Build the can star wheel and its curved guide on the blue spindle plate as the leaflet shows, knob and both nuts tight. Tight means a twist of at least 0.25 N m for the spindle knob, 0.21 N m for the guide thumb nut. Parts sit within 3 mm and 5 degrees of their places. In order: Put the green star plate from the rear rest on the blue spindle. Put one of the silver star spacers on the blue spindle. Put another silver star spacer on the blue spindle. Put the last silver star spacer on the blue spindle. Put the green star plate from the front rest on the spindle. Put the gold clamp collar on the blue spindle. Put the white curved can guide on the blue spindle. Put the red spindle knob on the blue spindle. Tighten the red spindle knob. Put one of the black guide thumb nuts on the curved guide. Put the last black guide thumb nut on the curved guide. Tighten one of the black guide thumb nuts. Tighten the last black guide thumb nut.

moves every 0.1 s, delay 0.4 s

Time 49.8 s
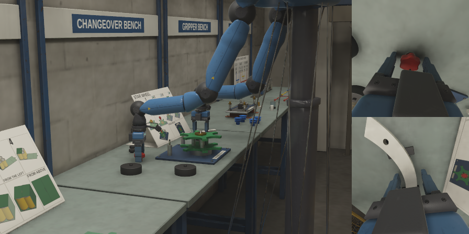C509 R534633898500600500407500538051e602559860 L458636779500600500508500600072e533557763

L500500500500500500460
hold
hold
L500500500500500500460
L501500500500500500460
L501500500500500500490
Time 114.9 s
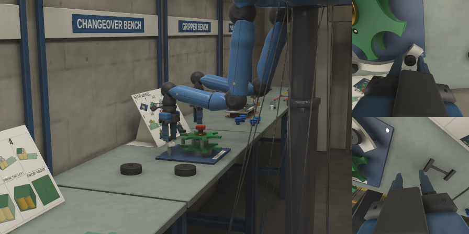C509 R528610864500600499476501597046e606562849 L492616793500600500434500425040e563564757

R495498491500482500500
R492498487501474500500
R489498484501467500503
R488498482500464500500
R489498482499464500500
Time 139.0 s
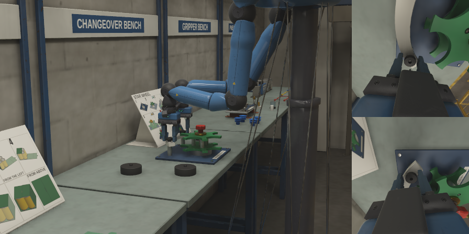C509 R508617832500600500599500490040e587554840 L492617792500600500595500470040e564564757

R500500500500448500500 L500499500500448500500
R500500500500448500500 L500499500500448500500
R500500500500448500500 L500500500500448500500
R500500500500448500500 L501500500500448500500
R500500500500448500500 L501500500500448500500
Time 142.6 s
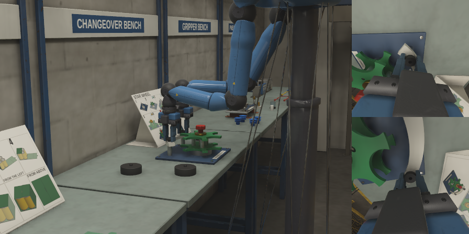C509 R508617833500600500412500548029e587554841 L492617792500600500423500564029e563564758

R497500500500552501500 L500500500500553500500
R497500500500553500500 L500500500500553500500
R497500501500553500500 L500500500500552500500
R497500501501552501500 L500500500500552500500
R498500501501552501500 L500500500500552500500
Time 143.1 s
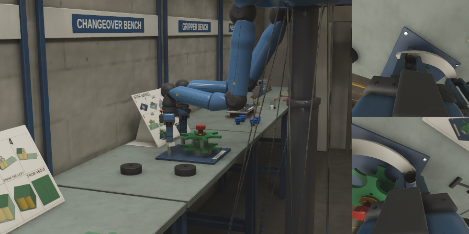C509 R508617832500600500493500600029e587555840 L492617792500600500513500599029e563564757

R498500501500552501500 L500500500500552500500
R498500502500552501500 L500500500500552500500
R498500502500553501500 L500500500500552500500
R498500502500553500500 L500500500500551500500
R499500502501552500500 L500500500500552500500
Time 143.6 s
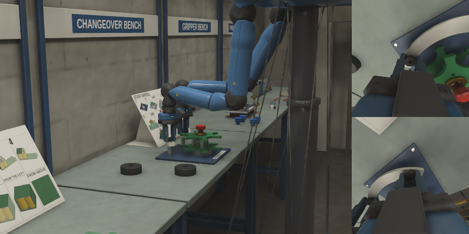C509 R508617832500600500581500559029e587554840 L492617792500600500591500541029e563564757

R499500502501552500500 L500500500500552500500
R499500502501552500500 L500500500500552500500
R499500502500552501500 L501500500500552500500
R500500502500549501500 L501500500500548500500
R500500501501530500500 L501500500500530500500
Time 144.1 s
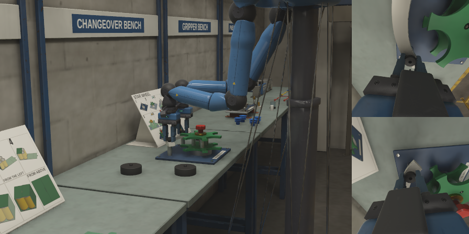C509 R508617832500600500593500464029e587554840 L492617792500600500584500445029e563564757

R500500501501510500500
hold
L501500500500500500500
R500500501500500500511 L501500500500500500511
hold
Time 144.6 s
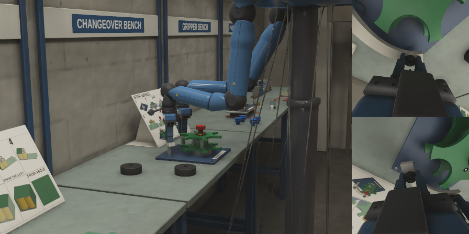C509 R508617832500600500534500406029e587554840 L492617792500600500513500401029e563564757

hold
hold
hold
hold
R500499500500496500500 L499499500500496500500
R500499500500478500500 L499500500500478500500
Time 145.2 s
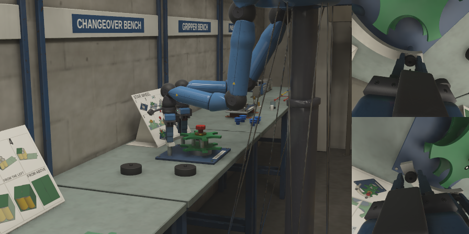C509 R508617832500600500532500405040e587554840 L492617792500600500512500401038e563564757

R500500500500458500500 L500500500500458500500
R500500500500450500500 L501500500500449500500
R500500500500448500500 L500499500500448500500
R501499500500448500500 L500499500500448500500
R501499500500448500500 L500500500500448500500
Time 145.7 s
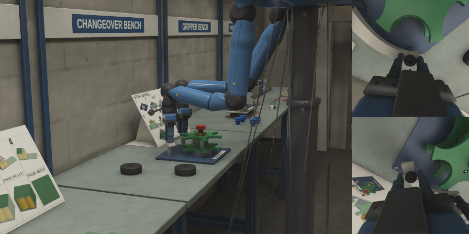C509 R508617832500600500546500411040e587554841 L492617792500600500527500404040e563564757

R500500500500448500500 L500500500500448500500
R500500500500448500500 L500500500500448500500
R500500500500448500500 L500500500500448500500
R500500500500448500500 L501500500500448500500
R500500500500448500500 L501499500500448500500
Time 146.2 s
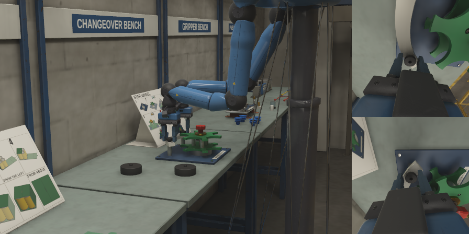C509 R508617832500600500599500490040e587554840 L492617792500600500595500470040e564564757

R500500500500448500500 L500499500500448500500
R500500500500448500500 L500500500500448499500
R500499500500448500500 L500500500500448499500
R500499500500448500500 L500500500500448500500
R501500500500448500500 L500500500500448500500
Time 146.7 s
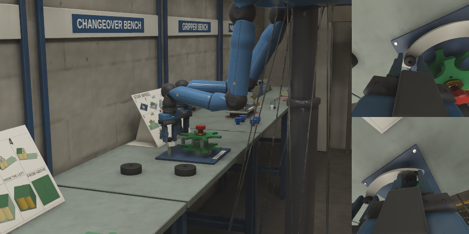C509 R508617832500600500562500579040e587554840 L492617792500600500576500564040e564564757

R501500500500448500500 L500500500500448500500
R500500500501448500500 L500499500500448500500
R500500500501448500500 L500499500500448500500
R500500499500448500500 L500500500500448500500
R500499500500448500500 L500500500500448500500
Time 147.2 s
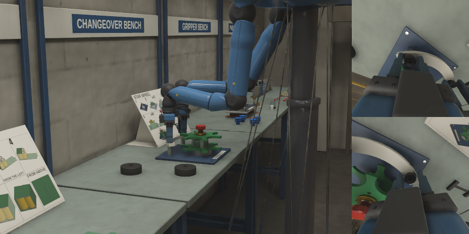C509 R508617832500600500467500594040e587554841 L492617792500600500486500599040e563564757

R500499500500448500500 L501500500500448501500
R500500500500448500500 L501500500500448501500
R500500500500448500500 L500500500500448500500
R500500500500448500500 L500499500500448500500
R500500500500452500500 L500499500500452500500
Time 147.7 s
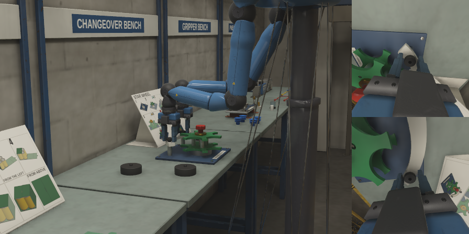C509 R508617832500600500402500522040e587554840 L492617792500600500409500541040e563564758

R500499500500470500500 L500500500500471500500
L500500500500490500500
hold
R501500500
R501500500500500500460 L500500500500501500460
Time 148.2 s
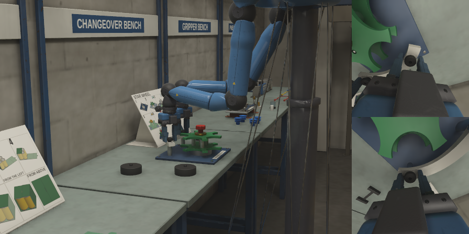C509 R508617832500600500428500431040e587554840 L492617792500600500415500447040e563564757

hold
hold
hold
hold
hold
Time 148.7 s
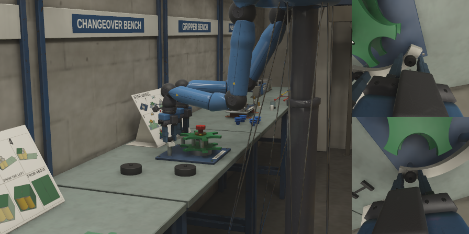C509 R508617832500600500434500425040e587554840 L492617792500600500420500440040e563564757

R500500500500504500500 L501499500500504500500
R500500500500523500500 L501499500500523500500
R500500500500543500500 L501499500500543500500
R500500500500552500500 L500499500500552500500
R500500500500554500500 L500499500500554500500
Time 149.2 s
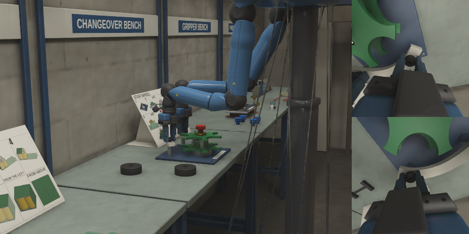C509 R508617832500600500434500425029e587554840 L492617792500600500420500440029e563564757

R499500499500554500500 L500499500500553500500
R499500499500554500500 L500499500500553500500
R499500499500554500500 L500499500500554500500
R499500500500553500500 L500499500500554500500
R498500500500553500500 L500499500500554500500
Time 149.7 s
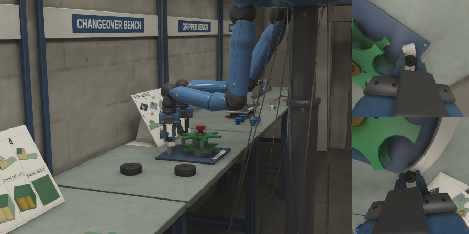C509 R508617832500600500400500491029e587555841 L492617792500600500401500512029e563564757

R498500500500554500500 L500499500500554500500
R498500500500554501500 L500499500500554500500
R498500500500553501500 L500499500500553500500
R498500500500554501500 L500499500500553500500
R498500501500554501500 L500499500500554500500
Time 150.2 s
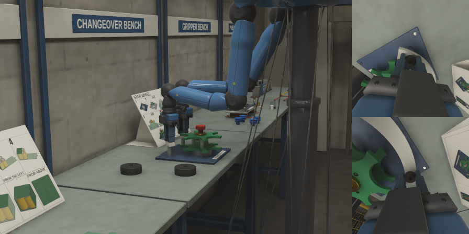C509 R508617832500600500441500581029e587555840 L492618792500600500460500591029e563564757

R498500501500553500500 L500499500500554500500
R498500501500554500500 L500499500500554500500
R498500501501554501500 L500499500500553500500
R498500501501554501500 L500500500500553500500
R498500502500554500500 L500500500500554500500
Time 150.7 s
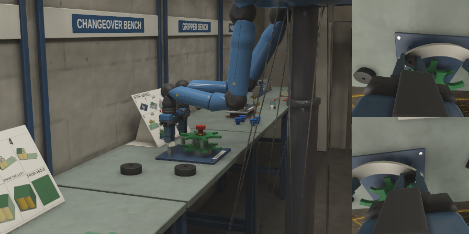C509 R508617832500600500540500592029e587555840 L492618792500600500558500581029e563564757

R498500502500554500500 L500500500500554500500
R499500501501553501500 L500500500500553500500
R499500500501554501500 L500500500500554500500
R499500500500554501500 L500500500500555500500
R499500500500551501500 L500500500500551500500
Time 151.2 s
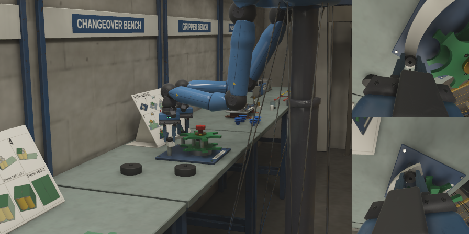C509 R508617832500600500599500512029e587554840 L492618792500600500600500491029e563564757

R499500500500532500500 L500500500500532500500
R499500501500511500500
hold
hold
R499500501500513500500 L501500500500513500500
